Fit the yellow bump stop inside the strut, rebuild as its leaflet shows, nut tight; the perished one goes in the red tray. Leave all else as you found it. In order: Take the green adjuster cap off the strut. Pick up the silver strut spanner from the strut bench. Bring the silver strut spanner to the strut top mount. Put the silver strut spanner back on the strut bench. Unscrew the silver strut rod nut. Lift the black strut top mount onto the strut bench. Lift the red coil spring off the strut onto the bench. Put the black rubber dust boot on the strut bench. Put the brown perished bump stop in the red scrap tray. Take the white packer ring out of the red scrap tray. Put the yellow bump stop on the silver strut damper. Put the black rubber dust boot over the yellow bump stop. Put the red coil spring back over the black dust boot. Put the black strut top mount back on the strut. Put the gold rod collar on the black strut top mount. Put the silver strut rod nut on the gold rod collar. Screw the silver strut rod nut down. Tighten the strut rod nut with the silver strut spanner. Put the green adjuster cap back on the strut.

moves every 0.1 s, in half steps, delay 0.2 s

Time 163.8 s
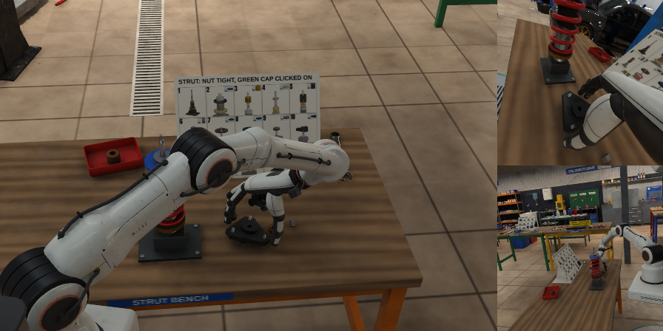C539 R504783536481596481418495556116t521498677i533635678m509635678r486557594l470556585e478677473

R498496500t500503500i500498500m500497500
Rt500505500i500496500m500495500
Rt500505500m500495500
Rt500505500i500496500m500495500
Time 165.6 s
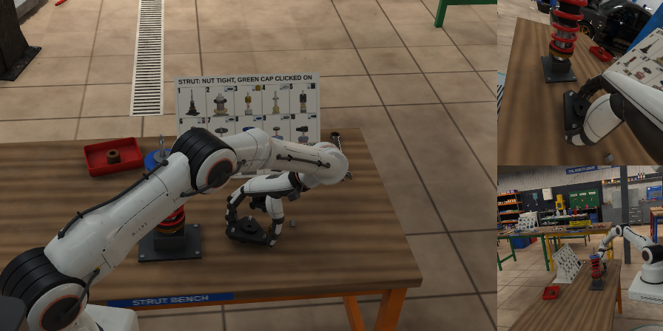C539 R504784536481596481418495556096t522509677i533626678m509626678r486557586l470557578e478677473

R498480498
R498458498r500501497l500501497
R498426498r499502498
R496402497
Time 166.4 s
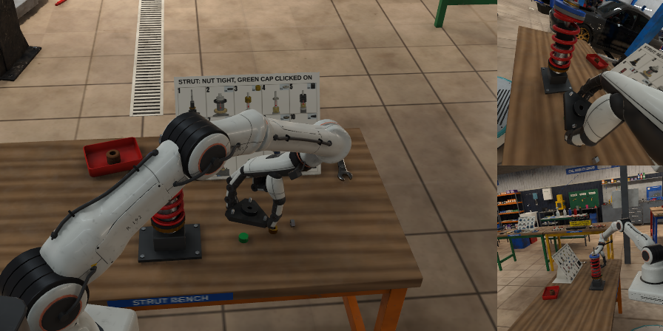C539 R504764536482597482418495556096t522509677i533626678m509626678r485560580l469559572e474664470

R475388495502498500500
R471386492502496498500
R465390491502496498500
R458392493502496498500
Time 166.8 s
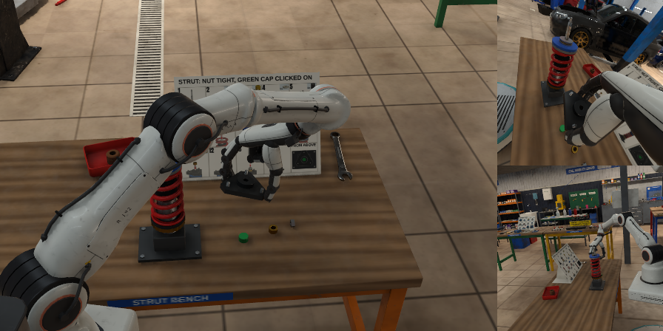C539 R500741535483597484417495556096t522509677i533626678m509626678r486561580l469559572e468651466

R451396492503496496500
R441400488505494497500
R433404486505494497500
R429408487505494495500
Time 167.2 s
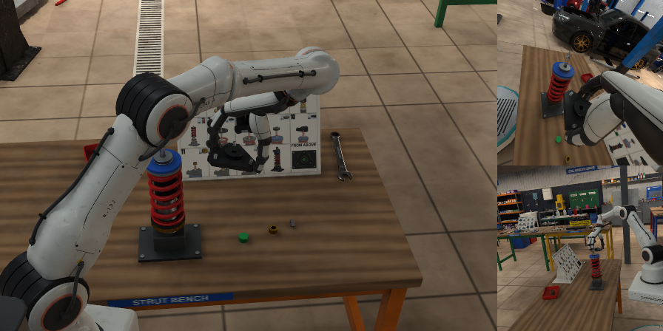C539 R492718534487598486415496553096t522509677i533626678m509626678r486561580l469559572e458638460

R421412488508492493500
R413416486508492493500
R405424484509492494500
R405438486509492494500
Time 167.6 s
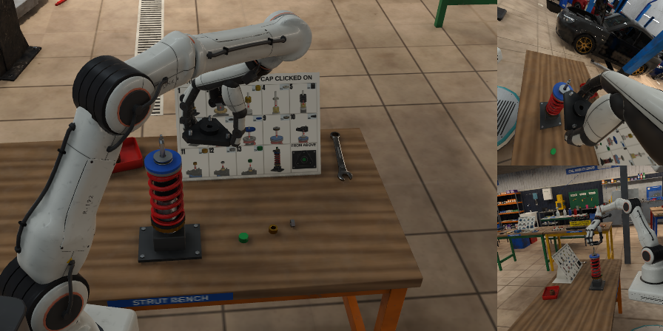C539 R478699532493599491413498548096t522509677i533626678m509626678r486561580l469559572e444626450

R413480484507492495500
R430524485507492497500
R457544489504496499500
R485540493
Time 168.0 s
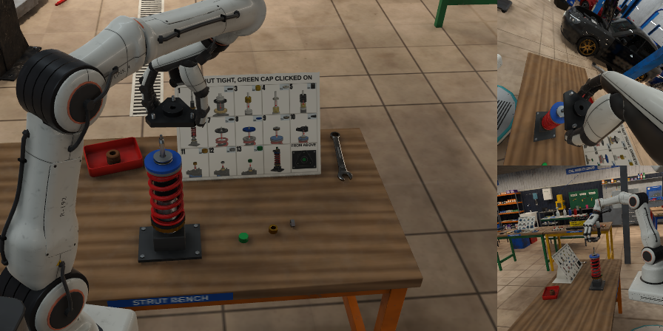C539 R459688529500600498410501543096t522509677i533626678m509626678r486561580l469559572e430618439

R499524496
hold
hold
hold
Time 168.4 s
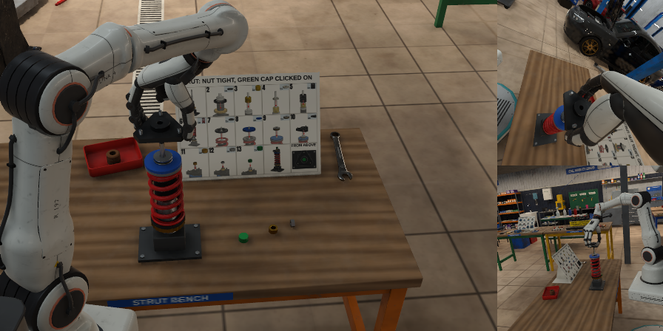C539 R453697528501600499409501542096t522509677i534626678m509626678r486561580l469559572e427617436

hold
R500502500
R500506502
R500510502500498498500
R498508500
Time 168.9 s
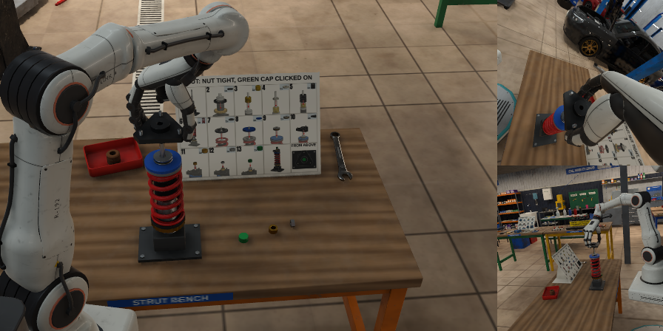C539 R453697528500600500409500542096t522509677i534626678m509626678r486561580l469559572e427617436

R498508500
R500508498
R500508498
R500508498
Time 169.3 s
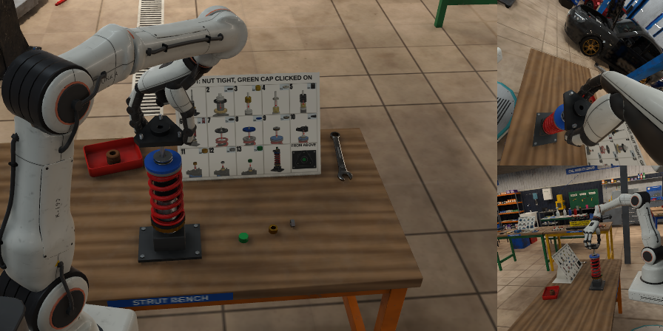C539 R453700529501600500409501541096t522509677i534626678m509626678r486561580l469559572e427617437

R500508500
R498508500
R498508498
R498510498
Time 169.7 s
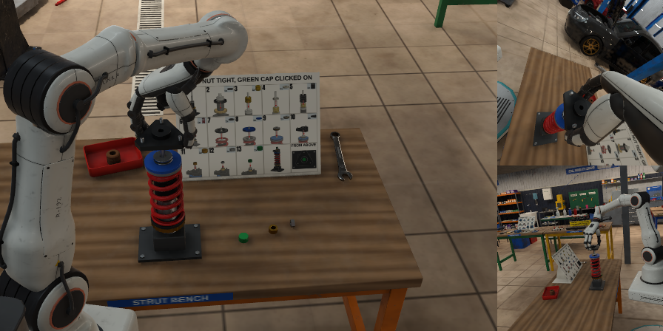C539 R453703529501600500409501541096t522509677i534626678m509626678r486561580l469559572e428618437

R500508498
hold
R500498498
hold
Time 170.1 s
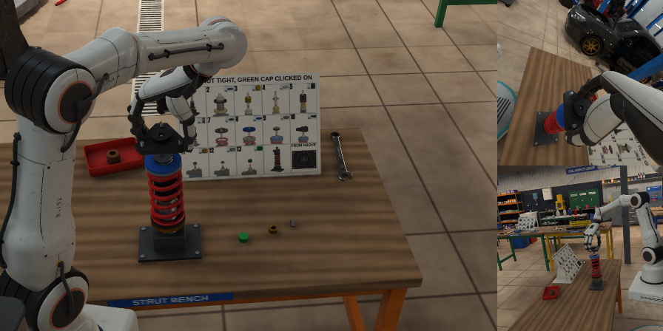C539 R453705529501600500409501541096t522509677i534626678m509626678r486561580l469559572e428618438

hold
R498510498
R498524498
R500532498
R500530498
R500526498
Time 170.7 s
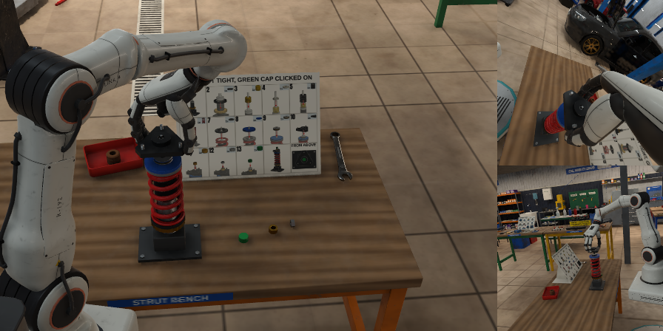C539 R453708529501600500409501541096t522509677i534626678m509626678r486561580l469559572e428618438

R500520498
R500510498
hold
hold
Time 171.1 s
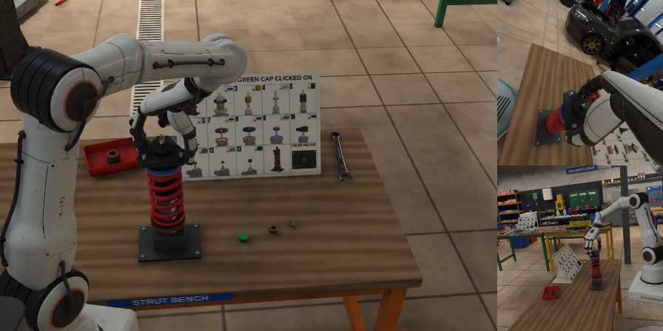C539 R453714529501600499409501541096t522509677i534626678m509626678r486561580l469559572e429618440

R500498498
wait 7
Rt501524499i499488500m499488499
Rt500507500i500497500m500496500
Rt500499500i500501500m500501500
Rt500499500i500501500m500501500
Rt500498500i500502500m500502500
Rt500498500i500502500m500502500
Rt500493500i500506500m500506500r500499502l500499502
Ri500506500m500506500r500497505l501498505
Rt499495500i500503500m500503500r500495507l501496506
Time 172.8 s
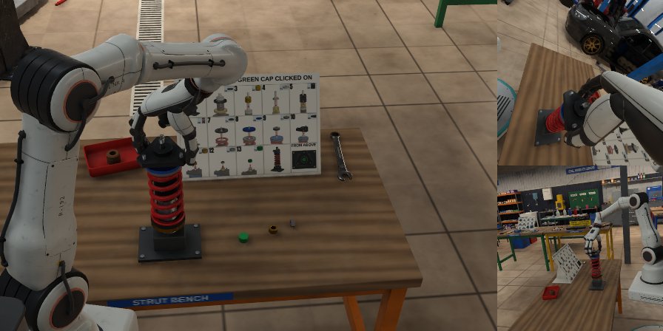C539 R453714529501600500409501541103t522505677i534630678m509629678r486561580l469559572e429618440

Rt499499500r500498508l501498507
Ri500499500
Rr500500506l501500505
Rr500500503
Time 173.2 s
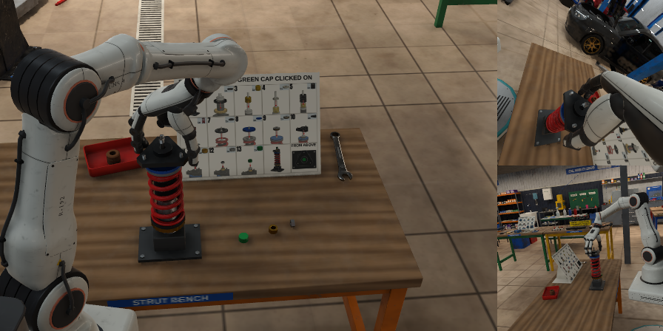C539 R453714529501600500409501541113t521499677i534634678m509634678r486557588l469556580e429618440

Rr500500503
Rr500500502l500500501
R498496498l500500501
R498480500
R498460500
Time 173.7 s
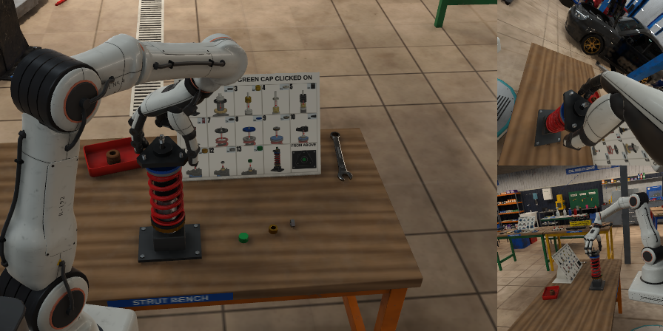C539 R453714529501600500409501541112t521500677i534634678m509634678r486557594l470555584e429618440

R500432500
R508416500500502500500t500503500i500496500m500496500
R538424506500508502500t500509500i500491500m500491500
R573454511500514502500t500512500i500488500m500488500
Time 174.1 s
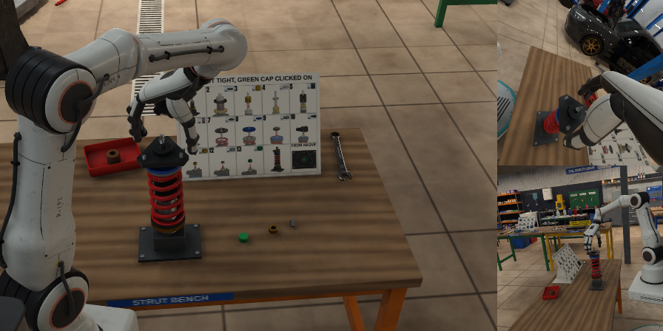C539 R453703529501600500409501541112t521500677i534633678m509634678r486557594l470555585e428618438

R596492518498518502500t500512500i500488500m500488500
R604516522498520502500t500511500i500488500m500488500
R602534521498520502500t500510500i500488500m500488500
R598542518500520502500t500510500i500488500m500488500
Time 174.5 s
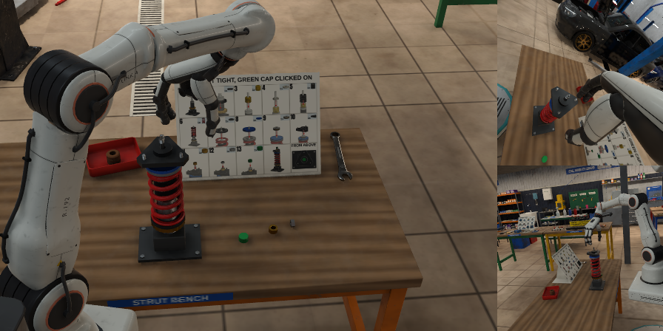C539 R469696532500600500414500550085t521513677i534619678m509620678r486557594l470555585e433620441

R592552517500520500500t500509500i500488500m500488500
R591560515500518498500t500509500i500489500m500488500
R587572514500516498500t500509500i500495500m500495500
R577578514502516498500t500499500i500499500m500499500
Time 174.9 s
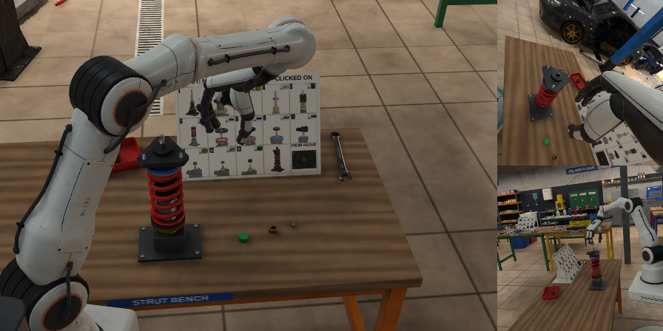C539 R490705537497600498422499562058t521525677i534604678m509604678r486557594l470555585e446626449

R567586514502514498500t500507499i500495499m500496499r500500498l501500499
R559592510502512498500t500502500i500498500m500498500r499500500l501500500
R551600509500510498500t500505500r500500501
R542602507500508498500t500505500i500498500m500498500r500499500
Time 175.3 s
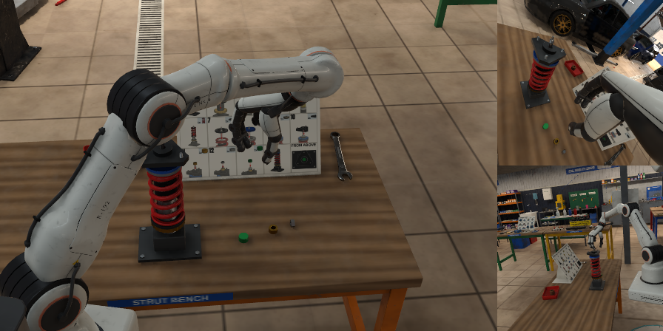C539 R506723540496600498429498570045t521531676i534598678m509598677r486557593l470555584e458636455

R534608503502508498500t501517497i499492499m499492498r500500496l500501497
R528608502t500503500i500499500m500499500r500500499l500501500
R522610501503504496500t500496501i500503501m500503501r500500501l500500501
R518608502503504496500
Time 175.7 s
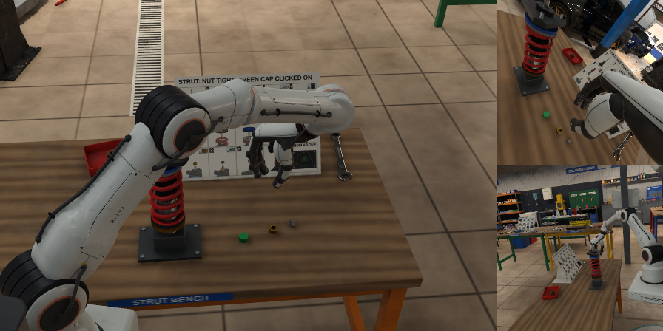C539 R515745541495600498433498574029t522543675i533593677m509593677r486557592l470556583e467646460

R512604500i500503500r500500501
R508596500
R505576497
R501550496500502498500
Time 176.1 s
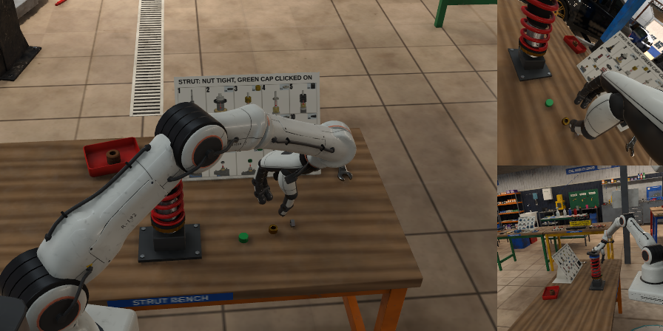C539 R518768542495600498434498576041t522535677i533598678m509598678r486557594l470555585e474657464

R498524498
hold
hold
R498502498t500502500m500499500
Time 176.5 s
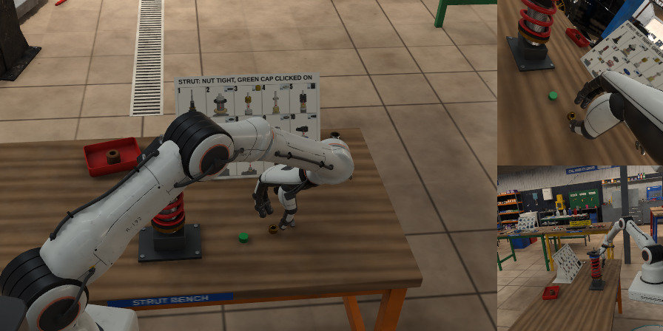C539 R519777542496600498435498576042t522535677i533598678m509598678r486557594l470556585e477663466

R498516498t500503500
R498534498t500508499i500497500m500497499r500501498l500500498
R498542498t499500500i500498500m500499500r500501500l501500500
R498538498t500498500r500500501
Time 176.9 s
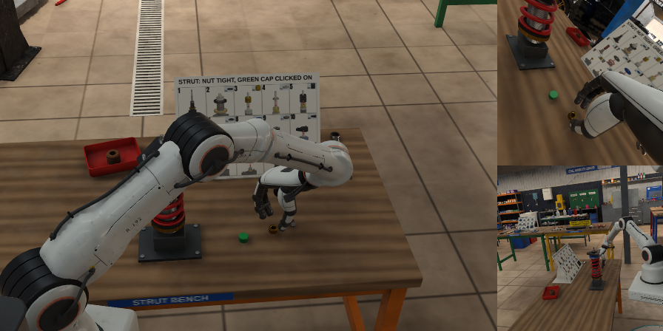C539 R519780542496600498435499576039t522537677i533598678m509597678r486557594l470555585e477663466

R498522498l500500501
hold
Rt499504500i500496500m500495500
hold
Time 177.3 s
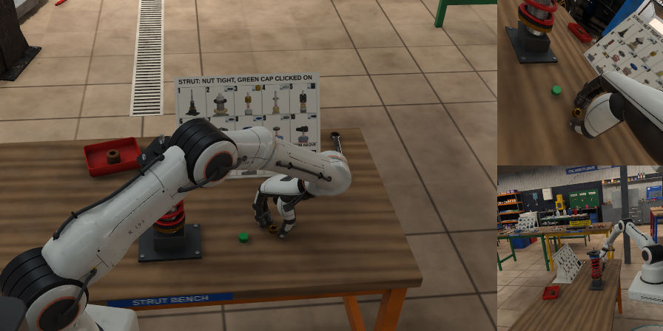C539 R519786542496600498435499576036t522538676i533596678m509596678r486557594l470555585e478667467

Ri500495500m500495500
Rt499505500i500495500m500495500
Ri500495500m500495500
Rt499505500i500495500m500495500
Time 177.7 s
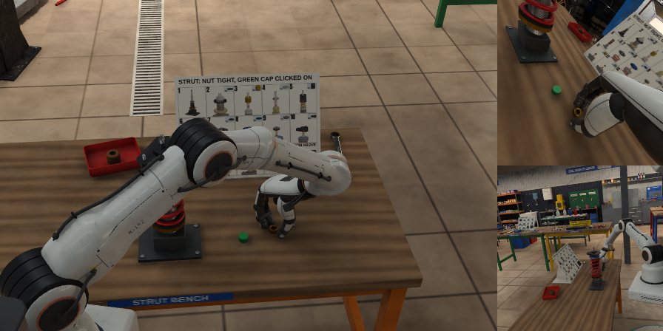C539 R519786542496600498435499576030t522540677i533592678m509591678r486557594l469555585e478667467

Rt499506500i500495500m500495500
Rt499507500i500495500m500495500
Rt499507499i500495500m500494500
Rt499509499i500495500m500494500
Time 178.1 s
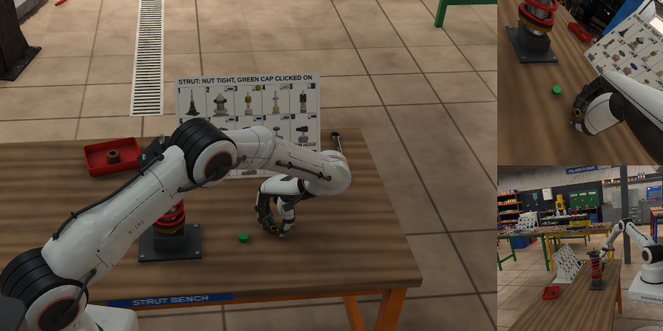C539 R519786542497600498435499576021t522543678i534585678m509585678r486557594l469555585e478667467

Rt500505499i500499500m500499500
Rt500512497i499497499m500497498r500500498l501500498
R496506499502500500500t501519494i499494497m499494496r500500496l501501496
R496506499t501523492i498491496m499491495r500500496
Rt501522493r500500496l501501496
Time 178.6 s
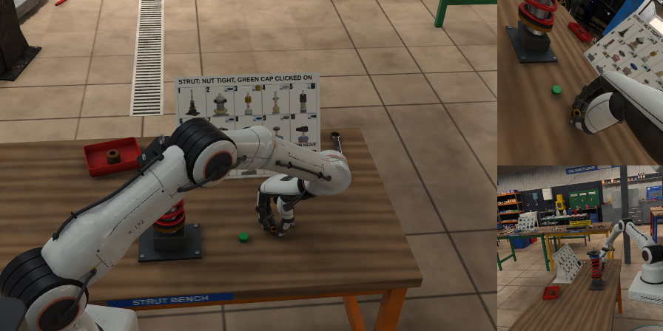C539 R519786542497600498435499576015t522545678i534582678m509582678r486557593l470556584e478667467

Ri498490497m500491496r500500496l501501497
Rr500500496l501501497
R496494499r500501496l500501497
R496474499
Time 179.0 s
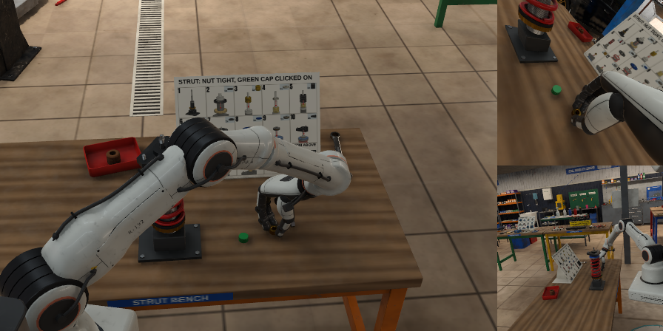C539 R519786542497600498435499576013t522547677i534583678m509581678r486557588l470557579e478667467

R496444499t501517495i498491497m500492497r500501496l500501497
R495414497t501516496i498492497m500493497r499501496l500501497
R491398496t501515496l500501497
R484388497500498500500t501517495m499492496r499502498l500501498
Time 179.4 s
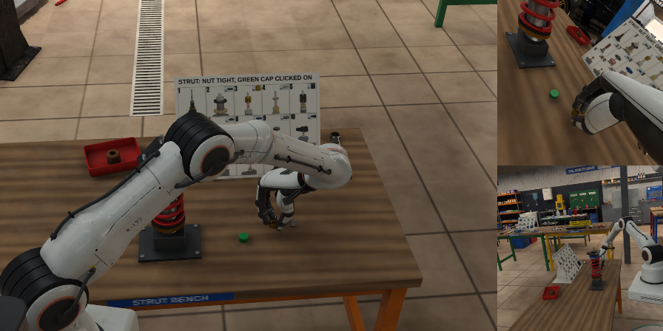C539 R518778542497600499435499576014t521547677i534582678m509582678r486558583l470558575e477663466

R476386497t502519494i498491497m499491496r500502498
R470390496t502521494i498490497
R462392494r500502499
R455396493498498502500
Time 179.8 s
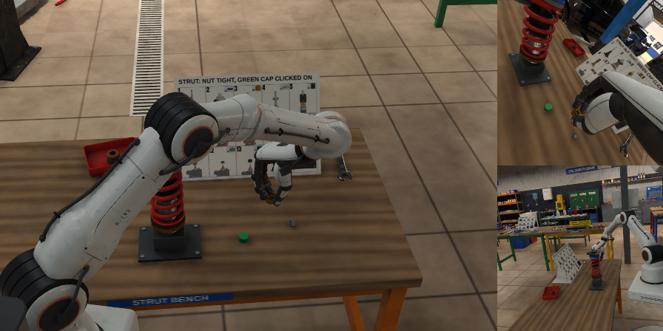C539 R515755542497600500435498576013t521547677i534582678m509581678r486560580l469560573e470650462

R445398491i498489496m500491496
R437400487498498502500
R432406484498496502500
R424408484
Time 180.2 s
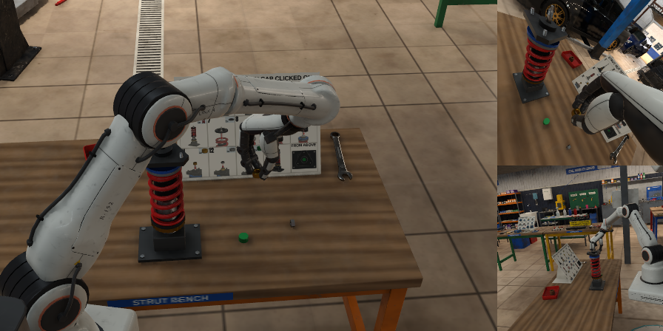C539 R505733540498600500434499575012t521548677i534583678m509581678r486561580l469560573e460637456

R420416483499496504500
R418424483
R411430484498496502500
R406434482498496502500
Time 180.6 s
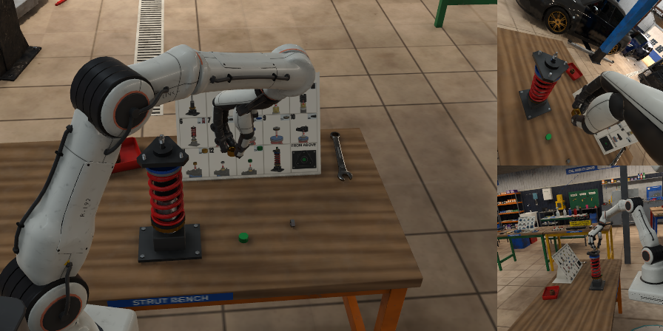C539 R489715537497600500432498573012t521548677i534582678m509581678r486561580l469560573e447626448

R404436482498496502500t504519494i497489496
R404436478499496504500
R403442478499496504500
R404452478500496502500
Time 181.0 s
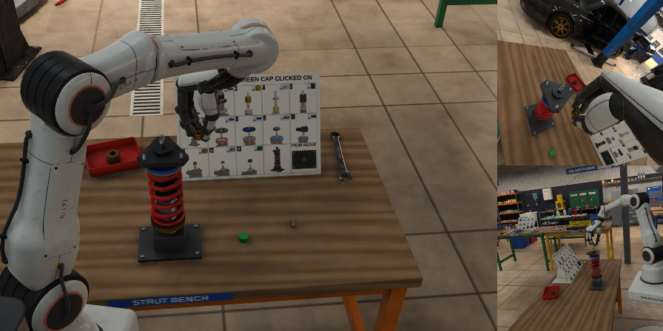C539 R470701533498600499430499572012t521548677i534582678m509581678r486561580l469560573e433619439

R426478485
R455512493
R478526497497498504500
hold
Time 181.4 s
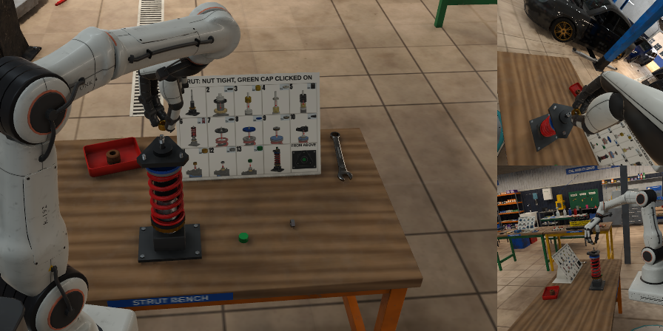C539 R452693530498600499429499570012t522548677i534582678m509581678r486561580l469560573e422615428

R498502500
hold
hold
R500498498
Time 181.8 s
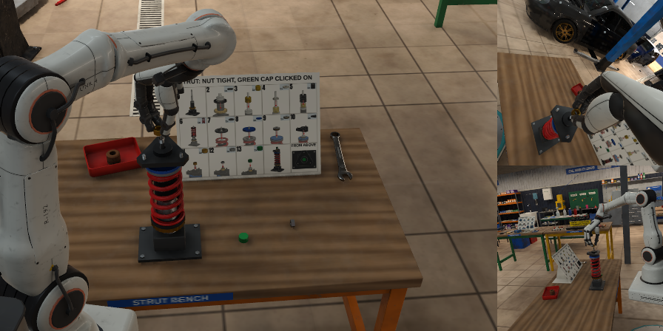C539 R450697530497600498428499570012t522548677i534582678m509581678r486561580l469560573e421615428

hold
R502504498
R504508499
R506510501
R504510501
R502510498
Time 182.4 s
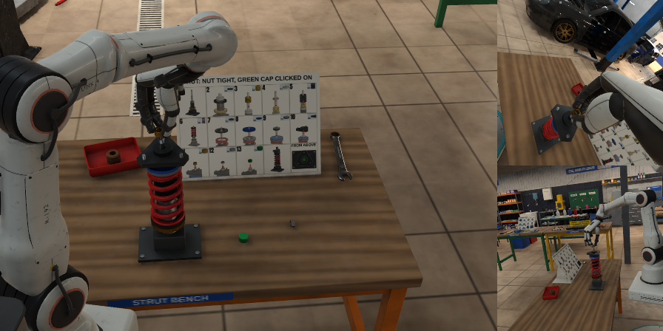C539 R451698530497600498428499570012t522548677i534582678m509581678r486561580l469560573e422615429

R501510496
R500510498
R500510500
R498510500
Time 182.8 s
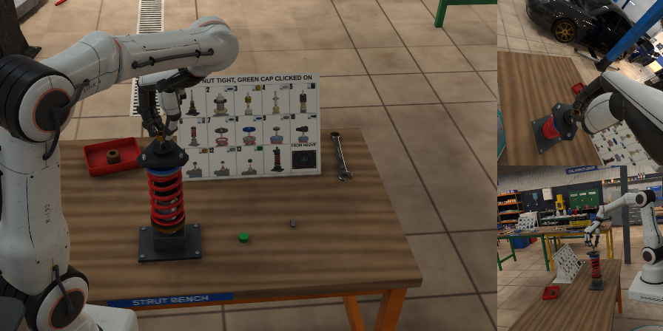C539 R451700530497600498428499570012t522548677i534582678m509581678r486561580l469560573e423615429

R498510498
R500510498
R500510498
R500510498
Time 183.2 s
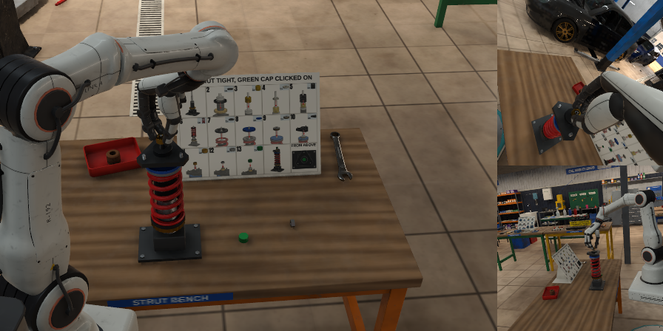C539 R451703530497600498428499570012t522548677i534582678m509581678r486561580l469560573e423616430

R500510498
R500510498t504519494i497488495
R498510498
R498512498
